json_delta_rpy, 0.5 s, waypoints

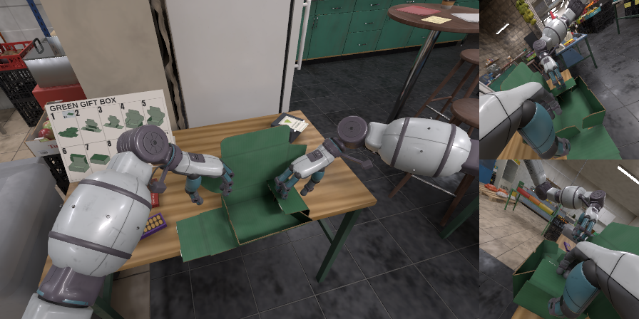R 693 -101 878, 1 26 -97, -2 97 26, 56, tips 22 19 153, 29 96 155, 6 96 154. L 700 162 952, 2 -7 -100, -15 99 -7, 56, tips 21 -20 153, 30 -96 155, 6 -96 155. Base. Camera 243 205 1505, 71 -20 -68, -28 -96 -1

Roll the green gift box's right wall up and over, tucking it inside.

{"right": {"position": {"x": 0.1, "y": 0.9, "z": -14.2}, "rotation": {"roll": -1.8, "pitch": 0.8, "yaw": 0.0}, "grip": 0.50, "thumb": {"thumb_x": -0.2, "thumb_y": 0.8, "thumb_z": 0.0}, "index": {"index_x": 1.0, "index_y": -2.0, "index_z": 0.0}, "middle": {"middle_x": -1.0, "middle_y": 8.8, "middle_z": 3.9}}, "left": {"position": {"x": -7.1, "y": 4.4, "z": -6.7}, "rotation": {"roll": -7.9, "pitch": 6.9, "yaw": 6.8}, "grip": 0.67, "thumb": {"thumb_x": -0.1, "thumb_y": 12.6, "thumb_z": 0.0}, "index": {"index_x": 0.0, "index_y": -13.2, "index_z": 0.0}, "middle": {"middle_x": 0.0, "middle_y": -13.2, "middle_z": 0.0}}, "base": {"forward": 0.1, "left": 0.0, "turn_left": 0.0}}
